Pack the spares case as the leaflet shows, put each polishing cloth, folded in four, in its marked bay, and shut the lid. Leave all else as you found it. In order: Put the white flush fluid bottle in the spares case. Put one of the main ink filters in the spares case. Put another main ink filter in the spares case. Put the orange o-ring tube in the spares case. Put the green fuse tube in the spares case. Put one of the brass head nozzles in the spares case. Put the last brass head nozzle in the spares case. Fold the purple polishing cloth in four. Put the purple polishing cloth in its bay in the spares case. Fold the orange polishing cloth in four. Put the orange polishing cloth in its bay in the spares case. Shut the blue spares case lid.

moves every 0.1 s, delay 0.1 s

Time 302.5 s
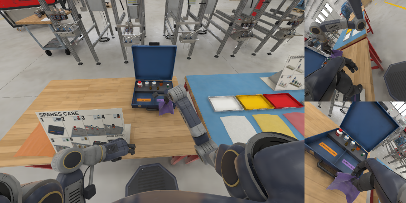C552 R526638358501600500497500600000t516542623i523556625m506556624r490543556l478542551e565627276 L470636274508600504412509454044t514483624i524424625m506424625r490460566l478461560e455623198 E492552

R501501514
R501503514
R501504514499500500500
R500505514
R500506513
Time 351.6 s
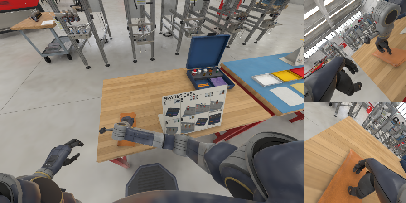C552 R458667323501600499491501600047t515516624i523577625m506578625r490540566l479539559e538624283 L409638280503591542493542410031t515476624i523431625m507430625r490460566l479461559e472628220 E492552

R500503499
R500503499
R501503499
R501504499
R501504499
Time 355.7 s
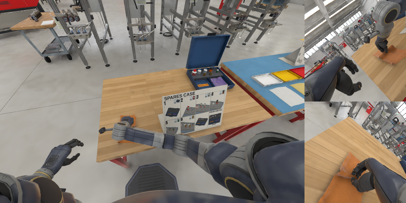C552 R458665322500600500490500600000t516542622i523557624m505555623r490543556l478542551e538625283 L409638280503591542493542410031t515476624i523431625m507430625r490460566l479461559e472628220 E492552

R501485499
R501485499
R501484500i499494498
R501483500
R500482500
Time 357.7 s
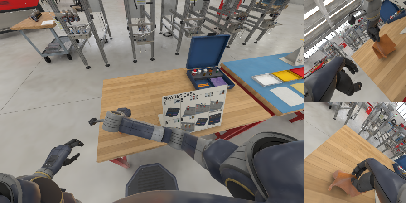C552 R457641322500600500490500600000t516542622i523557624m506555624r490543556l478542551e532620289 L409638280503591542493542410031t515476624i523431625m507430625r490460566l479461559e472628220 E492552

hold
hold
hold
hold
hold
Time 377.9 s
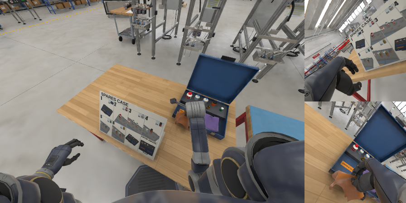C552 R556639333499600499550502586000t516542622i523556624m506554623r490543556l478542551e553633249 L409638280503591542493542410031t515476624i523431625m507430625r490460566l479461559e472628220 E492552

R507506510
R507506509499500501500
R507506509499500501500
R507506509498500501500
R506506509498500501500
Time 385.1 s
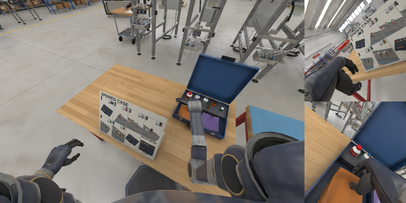C552 R574664361506599511550487586021t515529625i524565625m506565625r490540563l478539557e554633258 L409638280503591542493542410031t515476624i523431625m507430625r490460566l479461559e472628220 E492552

R502497501509501495500r500500502
R503497501508500495500r500500502l501500502
R503497501507500496500
R504498501506500496500
R504497502506500496500
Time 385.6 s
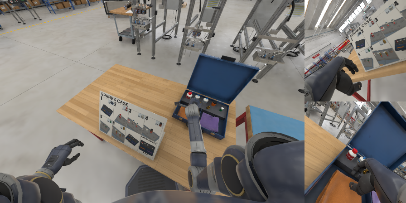C552 R576662363515595526548470582021t515529624i524565625m506565625r490540566l479539560e552633251 L409638280503591542493542410031t515476624i523431625m507430625r490460566l479461559e472628220 E492552

R503498502506500497500
R503499502504500498500
R503499502503500498500
R503498503503500498500
R502499503503500499500
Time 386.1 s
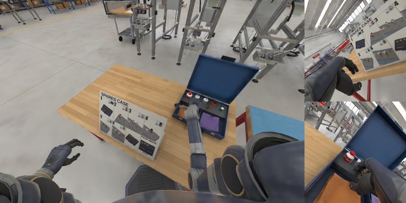C552 R577661365520592534546461579021t515529624i524565625m506565625r490540566l479539560e552633249 L409638280503591542493542410031t515476624i523431625m507430625r490460566l479461559e472628220 E492552

R502498504502500499500
R502498504502500499500
hold
R501499500
hold
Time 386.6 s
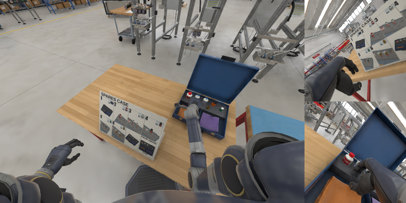C552 R578661367521591537546458578021t515529624i524565625m506565625r490540566l479539560e552633249 L409638280503591542493542410031t515476624i523431625m507430625r490460566l479461559e472628220 E492552

hold
R502494498497501501500
R502487497494501503500
R501480494491500505500
R498476491488500507500
R495475486486500508500
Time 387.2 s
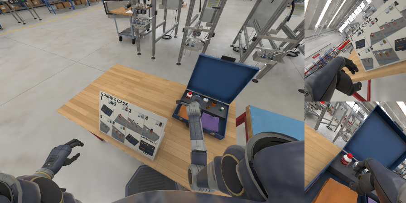C552 R579656366518594529548466581021t515529624i524565625m506565625r490540566l479539560e553633253 L409638280503591542493542410031t515476624i523431625m507430625r490460566l479461559e472628220 E492552

R495476483487500508500
R497485487492500505500
hold
hold
R500499500
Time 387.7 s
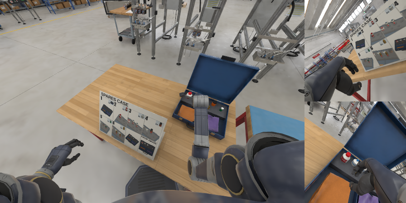C552 R577647359508599512550486585021t515529624i524565625m506565625r490540566l479539560e554633260 L409638280503591542493542410031t515476624i523431625m507430625r490460566l479461559e472628220 E492552

R500496500t500498500i500502500m500502500
R503480503
R507463507t500498500i500502500m500502500
R510458508501500500500
R511459506
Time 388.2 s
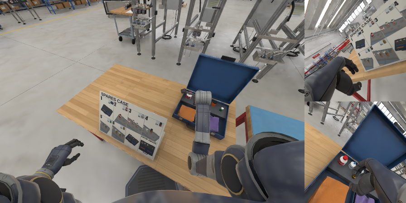C552 R578639361508599512551486585025t515527624i524567625m506567625r490540566l479539560e555632266 L409638280503591542493542410031t515476624i523431625m507430625r490460566l479461559e472628220 E492552

R511460505501499499500
R510461506
R510462506501500500500
R511464507e512485528
R512465508501500499500
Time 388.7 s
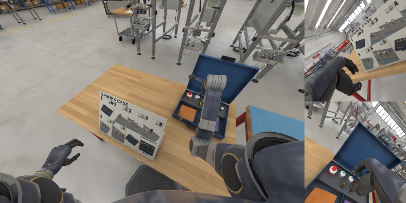C552 R584617365508599514550484585026t515526624i524567625m506567625r490540566l479539560e559626282 L409638280503591542493542410031t515476624i523431625m507430625r490460566l479461559e472628220 E492552

R512465508
R511467509501500500500
R511471509501500500500
R512474509501500499500
R512476509501500499500
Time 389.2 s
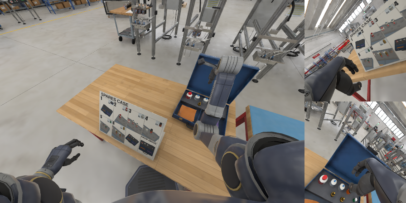C552 R590599371509598515550482585026t515526624i524567625m506567625r490540566l479539560e565616296 L409638280503591542493542410031t515476624i523431625m507430625r490460566l479461559e472628220 E492552

R512477509
R513478509502500500500
R513480509502500499500
R512482509
R512484510
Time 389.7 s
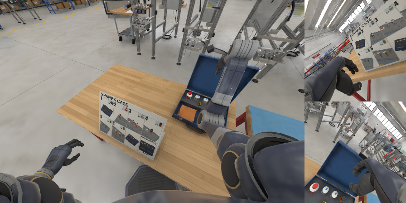C552 R597587376510598517549480585026t515526624i524567625m506567625r490540566l479539560e569607305 L409638280503591542493542410031t515476624i523431625m507430625r490460566l479461559e472628220 E492552

R513485511500500500500
R513486511499500501500
R513487512
R513488512
R514488511499500500500
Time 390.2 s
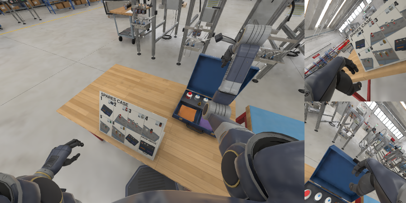C552 R605580383509598516549482585026t515526624i524567625m506567625r490540566l479539560e573597311 L409638280503591542493542410031t515476624i523431625m507430625r490460566l479461559e472628220 E492552

R514490512499500501500
R514492513
R513494513500500500500
R513495512499500500500
R513497512499500501500
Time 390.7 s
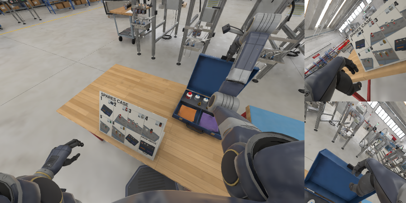C552 R612575391508599514549484585026t515526624i524567625m506567625r490540566l479539560e577587314 L409638280503591542493542410031t515476624i523431625m507430625r490460566l479461559e472628220 E492552

R512499512499500501500
R512500513498500501500
R512501514498500501500
R511501514499500501500
R509500513499500501500
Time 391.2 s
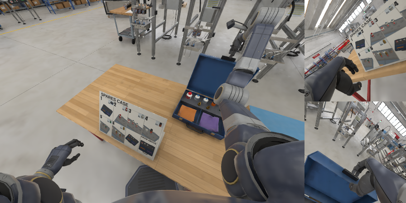C552 R620575398506599510550489586026t515526624i524567625m506567625r490540566l479539560e580577317 L409638280503591542493542410031t515476624i523431625m507430625r490460566l479461559e472628220 E492552

R507500510498501501500
R505501507
R503502504498500501500
R502503502
R501504501498500501500
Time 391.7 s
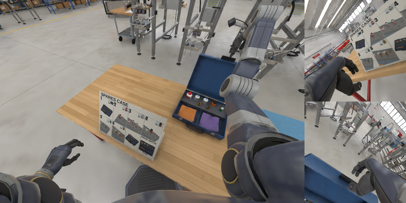C552 R624577404503600506550494586026t515526624i524567625m506567625r490540566l479539560e582567318 L409638280503591542493542410031t515476624i523431625m507430625r490460566l479461559e472628220 E492552

R501504501498500501500
hold
hold
R498498498500500500500
hold
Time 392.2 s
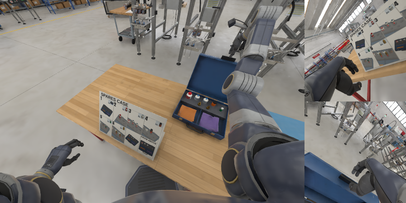C552 R624578405502600503550497586026t515526624i524567625m506567625r490540566l479539560e583565318 L409638280503591542493542410031t515476624i523431625m507430625r490460566l479461559e472628220 E492552

R499499499t500501500
R499502498t501506499i500498499m500498499r500500499l500500499
R498504497t500501500i499500500m499500500r499500500l500500499
R498504497499500500500t500506499i500497500m500497500r500500499
R498504497t500499501i500499501m500498501r500500501l500500501
R498504497499500501500t500502500i500499500m500499500r500501500l501500500
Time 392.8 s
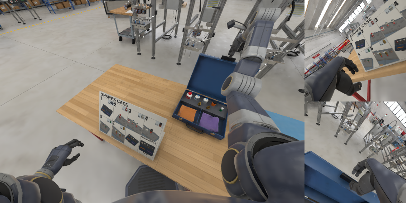C552 R624580404502600502550497586022t515530624i523566625m506566625r490540566l479539559e583566318 L409638280503591542493542410031t515476624i523431625m507430625r490460566l479461559e472628220 E492552

R498505498t501508498i500496499m500496498r500501498l500500498
R499504498t500499500i500499500m500499500r500500501l501500500
R499504498m500500501r500499501l500500501
R499503498499500500500
R499502498
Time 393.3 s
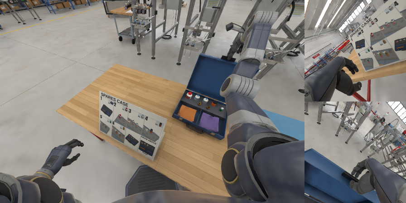C552 R624583404501600501550499586017t515531624i524564625m506564625r490540566l479539559e582568318 L409638280503591542493542410031t515476624i523431625m507430625r490460566l479461559e472628220 E492552

hold
R499500498
hold
hold
hold
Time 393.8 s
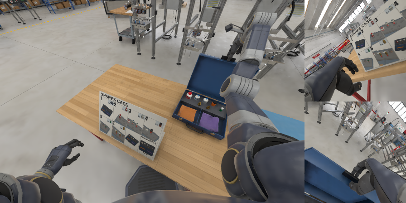C552 R624584403501600500550499586020t515529624i524564625m506564626r490540566l479539560e582568318 L409638280503591542493542410031t515476624i523431625m507430625r490460566l479461559e472628220 E492552

hold
hold
R499498498
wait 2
Rt500502500i500497500m500497500
Ri500499499m500498499
Rt501509498i500495499m500495498r500501498l500500498
Rt500503500i500497500m500498500r500501500l501500500
